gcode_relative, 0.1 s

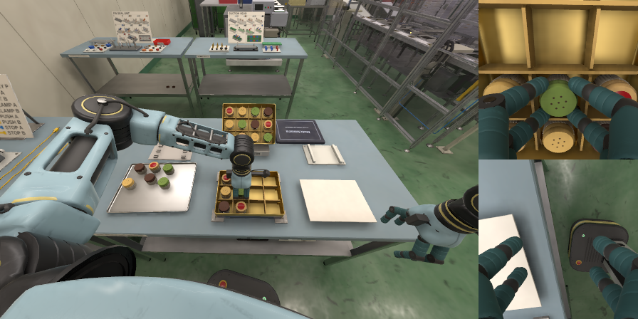R 347 -363 972, 0 0 -100, -100 -8 0, 70, tips 19 -43 131, 19 43 131, -19 43 131, -19 -43 131. L 417 89 890, 0 0 -100, -97 -24 0, 18, tips 19 17 130, 19 -17 131, -19 -16 130, -19 17 130. Base. Head 15 50. Camera 128 18 1428, 62 17 -77, 26 -97 0

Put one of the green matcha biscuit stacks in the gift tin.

T1 G91 G1 X0.0 Y0.0 Z0.0 A0.0 B0.0 C0.0 S69.3
T2 G91 G1 X0.0 Y0.0 Z0.0 A0.0 B0.0 C0.0 S4.3
T2 M100 (thumb) 1.0 3.0 1.0
T2 M100 (index) 0.0 -6.0 3.0
T2 M100 (middle) 0.0 -6.0 2.0
T2 M100 (ring) 0.0 7.0 3.0
